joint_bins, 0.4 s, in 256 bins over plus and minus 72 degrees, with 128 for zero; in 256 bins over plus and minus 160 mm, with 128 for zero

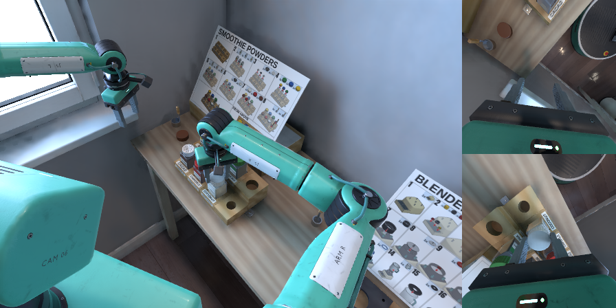R joints 78 18 -82 97 -101 95 40, 554 1 912, 0 0 -100, -60 80 0, 47. L joints 118 49 -124 96 -73 76 130, 615 330 991, 0 0 -100, -100 -1 0, 62. Torso joints 606. Base. Camera 65 -219 1624, 62 22 -75, 36 -93 2

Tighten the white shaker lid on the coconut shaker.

125 127 132 128 125 131 198 102 128 128 128 128 128 128 128 143 128 128 128 128
